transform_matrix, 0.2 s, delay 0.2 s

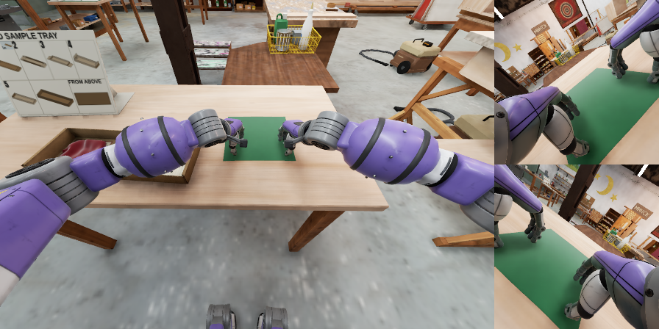R 590 -111 861, 16 7 -98, 96 22 17, 48, tips 15 15 125, 21 78 125, 4 79 125, -13 79 121. L 587 56 861, 16 -7 -98, -97 20 -17, 51, tips 15 -13 125, 21 -78 125, 4 -79 125, -13 -79 122. Base. Camera 170 4 1275, 62 3 -78, 4 -100 0
right matrix: -0.226 0.961 0.159 0.590 0.974 0.216 0.074 -0.111 0.037 0.172 -0.984 0.861; gripper: 0.048; thumb: 0.015 0.015 0.125; index: 0.021 0.078 0.125; middle: 0.004 0.079 0.125; ring: -0.013 0.079 0.121
left matrix: -0.206 -0.965 0.162 0.587 -0.978 0.196 -0.073 0.056 0.039 -0.174 -0.984 0.861; gripper: 0.051; thumb: 0.015 -0.013 0.125; index: 0.021 -0.078 0.125; middle: 0.004 -0.079 0.125; ring: -0.013 -0.079 0.122
base: 0.000 0.000 0.000

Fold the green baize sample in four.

right matrix: -0.227 0.961 0.157 0.591 0.973 0.219 0.071 -0.113 0.033 0.169 -0.985 0.871; gripper: 0.055; thumb: 0.013 0.008 0.125
left matrix: -0.206 -0.965 0.160 0.588 -0.978 0.198 -0.064 0.057 0.031 -0.169 -0.985 0.872; gripper: 0.053; thumb: 0.017 -0.011 0.125
